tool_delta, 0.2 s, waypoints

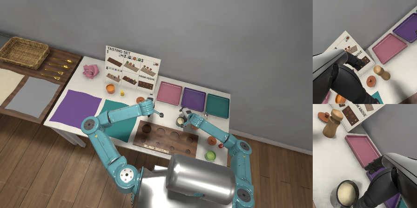R 302 1127 478, 0 100 0, -17 0 98, 96, tips 15 -11 123, 21 104 125, 4 105 125. L 58 969 475, 0 100 0, -17 0 -99, 96, tips 15 12 123, 21 -106 124, 4 -106 125. Base. Camera 2051, 9 89 46, 100 -10 0

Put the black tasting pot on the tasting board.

R500499562500500500494t500509502i500493501m500496501 L500500500
